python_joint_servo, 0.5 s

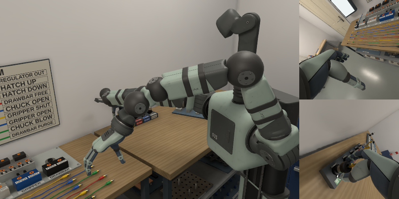R joints 97 39 -27 27 44 -72 59, 375 -705 947, 0 2 -100, -81 -59 -1, 41, tips 13 12 105, 19 66 105, 6 67 106, -9 34 53. L joints 153 1 31 91 32 -25 0, 570 72 1155, 0 0 -100, -100 0 0, 81, tips 13 10 103, 18 -89 104, 3 -89 105, -11 -90 102. Torso joints 742. Base. Camera 644 696 1579, -30 -89 -35, -94 33 -3
right.servo_j([1.689, 0.676, -0.477, 0.477, 0.776, -1.256, 1.029])
right.gripper.move(0.041)
right.move_thumb(0.013, 0.012, 0.105)
right.move_index(0.019, 0.066, 0.105)
right.move_middle(0.006, 0.067, 0.106)
right.move_ring(-0.009, 0.034, 0.053)
left.servo_j([2.677, 0.016, 0.549, 1.590, 0.551, -0.443, -0.005])
left.gripper.move(0.081)
left.move_thumb(0.013, 0.010, 0.103)
left.move_index(0.018, -0.089, 0.104)
left.move_middle(0.003, -0.089, 0.105)
left.move_ring(-0.011, -0.090, 0.102)
torso.move(0.742)
base.move(0.000, 0.000, 0.000)

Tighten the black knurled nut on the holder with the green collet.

right.servo_j([2.314, 0.799, -0.319, 1.204, 0.764, -0.298, 0.451])
right.gripper.move(0.042)
right.move_middle(0.006, 0.067, 0.105)
right.move_ring(-0.009, 0.034, 0.055)
left.servo_j([2.677, 0.015, 0.550, 1.590, 0.551, -0.444, -0.004])
